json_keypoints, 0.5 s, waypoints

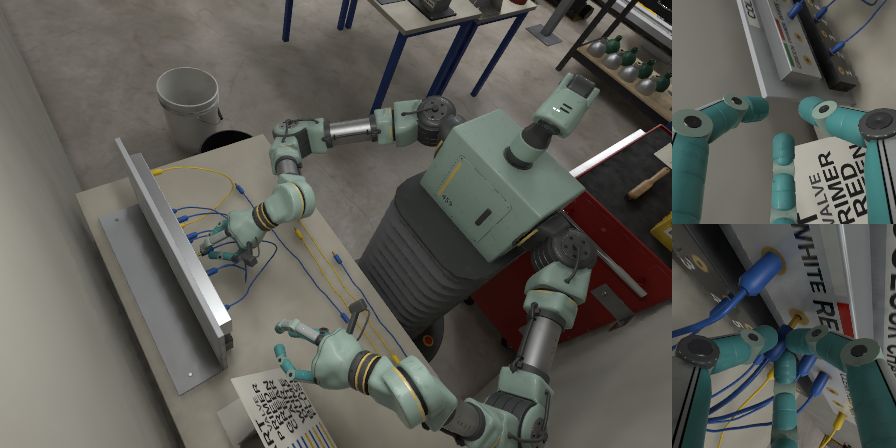R 648 -235 196, 71 -24 -66, 28 -77 57, 10, tips 0 -14 146, 9 5 145, -13 8 147. L 629 55 331, 34 -76 -55, -88 -6 -47, 26, tips 0 21 146, 19 -10 146, -18 -11 147. Base. Camera 786 192 1018, -44 -35 -83, -81 55 20
{"right": {"points": [562.2, -206.6, 275.5, 643.5, -223.3, 187.6, 651.9, -246.7, 205.0], "thumb": [0.0, -14.1, 145.6], "index": [8.5, 5.5, 144.5], "middle": [-12.9, 8.3, 146.8]}, "left": {"points": [588.2, 145.9, 396.7, 609.1, 53.2, 319.9, 649.9, 56.0, 341.6], "thumb": [0.0, 21.2, 146.3], "index": [18.6, -10.5, 146.2], "middle": [-18.0, -10.6, 146.5]}, "base": [0.0, 0.0, 0.000]}

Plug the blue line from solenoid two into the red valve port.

{"right": {"points": [566.0, -207.3, 275.8, 648.8, -228.0, 190.9, 654.3, -243.4, 202.4], "thumb": [0.0, -11.7, 144.5], "index": [8.5, 4.5, 144.5], "middle": [-8.9, 6.3, 144.8]}, "left": {"points": [587.8, 145.9, 396.9, 608.4, 53.1, 319.9, 649.9, 56.0, 342.0], "thumb": [0.0, 21.4, 146.5], "index": [18.7, -10.6, 146.3], "middle": [-18.9, -11.0, 146.2]}, "base": [0.0, 0.1, 0.000]}
